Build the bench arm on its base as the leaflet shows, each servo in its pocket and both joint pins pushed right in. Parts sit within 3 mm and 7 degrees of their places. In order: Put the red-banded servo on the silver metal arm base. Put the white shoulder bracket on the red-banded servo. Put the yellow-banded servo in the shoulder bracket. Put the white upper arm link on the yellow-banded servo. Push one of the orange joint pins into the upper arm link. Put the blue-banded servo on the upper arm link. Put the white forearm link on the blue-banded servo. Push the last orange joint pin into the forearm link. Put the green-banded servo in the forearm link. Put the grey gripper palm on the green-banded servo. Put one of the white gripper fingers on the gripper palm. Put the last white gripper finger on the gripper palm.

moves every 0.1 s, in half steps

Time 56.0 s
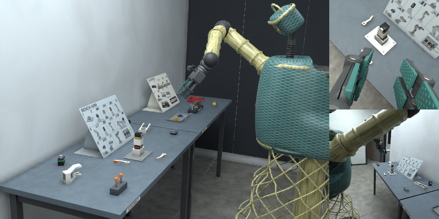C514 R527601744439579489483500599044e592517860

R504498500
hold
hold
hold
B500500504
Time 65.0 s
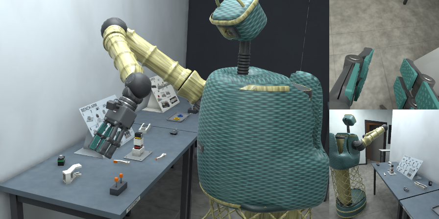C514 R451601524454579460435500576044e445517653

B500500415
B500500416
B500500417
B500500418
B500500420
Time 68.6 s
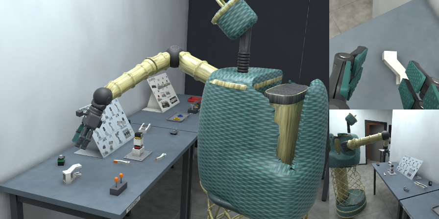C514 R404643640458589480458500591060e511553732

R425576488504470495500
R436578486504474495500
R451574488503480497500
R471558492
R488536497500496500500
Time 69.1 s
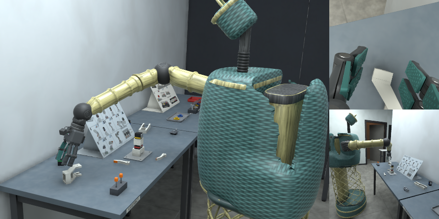C514 R389662638467591475440501580060e499573723

R496516498
R498504499
hold
hold
hold
hold
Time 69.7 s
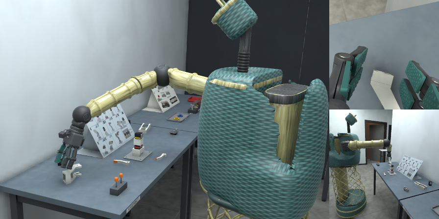C514 R388665637467591474439501579060e498574723

R501498503
hold
hold
hold
R497512501
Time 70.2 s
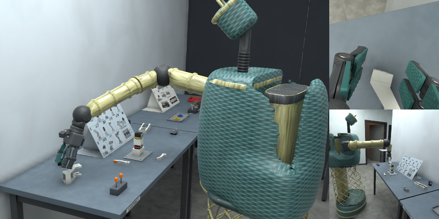C514 R388665638467591474439501579060e498574723

R493528501
R489548500501500503500
R488560497
R489556495
R493546495500500500488
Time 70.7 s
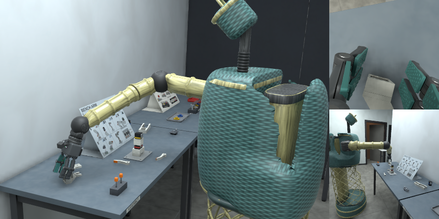C514 R386678637467591475439500579060e495582720

R496528494
R497514497
hold
hold
R500498500500500500460
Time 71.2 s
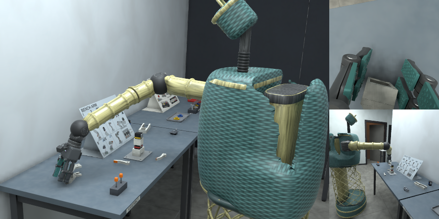C514 R385681637467591475439500579045e494585719

R500500500500500500460
R500500500500500500463
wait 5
R501488498
R502472501
R514450512498504506500
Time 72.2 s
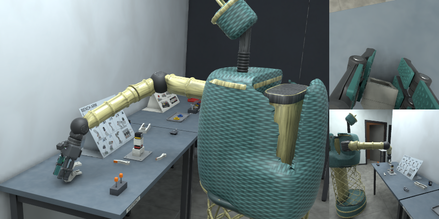C514 R386677637466591475440500580037e495583720

R527438529494508510500
R545440547487514516500
R559450561483518521500
R564458564483518525500e593478595
R562460560485518526500e594508591
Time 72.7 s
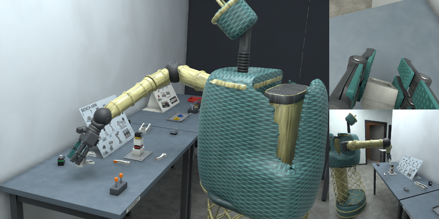C514 R400662651445578471452499588037e513572740

R556464554485520526500
R552466552484520528500
R550468551486520529500
R550468551488520530500
R546468550490520530500
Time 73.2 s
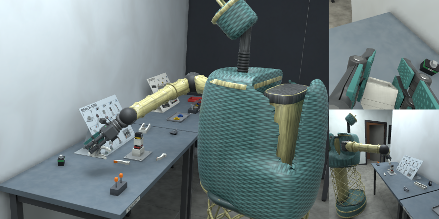C514 R414653666422557475470500595037e541589761

R545468549491520531500
R545470549493522532500
R545470549492522534500e596612520
R543468548494520534500e594606513
R545470549495522533500
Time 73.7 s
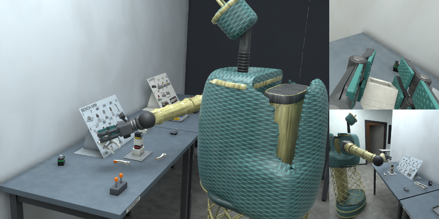C514 R427643679405531489488500599037e566615768

R545470549497522533500
R545470549499522534500
R545470549500522532500
R546468550501522533500
R548468552501522533500
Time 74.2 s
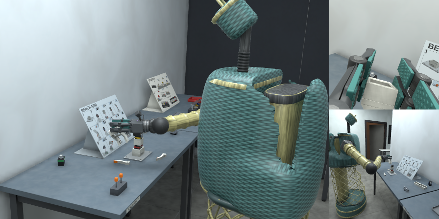C514 R440634693400502508508501600037e587633767

R551466554503522534500
R552466556504522532500e564546486
R556464558506522533500
R558462563506522533500
R562464565507522531500
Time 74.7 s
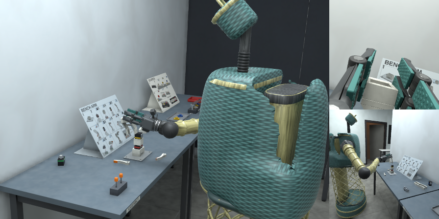C514 R456624709407472525526501597037e605642765

R561478562508520527500
R553496555508518523500
R530514536505512515500
R510524517e515518491
R500520504
